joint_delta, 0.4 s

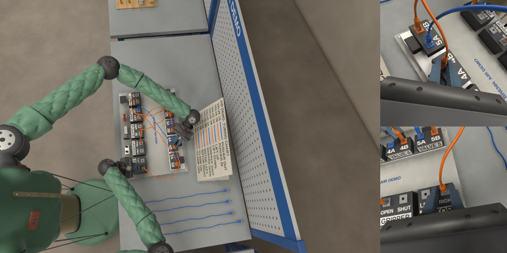R joints 76 5 -116 120 24 -102 124, 523 164 923, 72 -1 -69, -1 -100 1, 24. L joints 71 49 -93 83 124 -83 -109, 735 276 922, -51 -50 -70, -71 71 0, 13. Torso joints 821. Base. Camera 686 -69 2295, 10 31 -95, 99 -15 6

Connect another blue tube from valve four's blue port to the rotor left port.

R500499500505498495503499 L502502500504495502502511
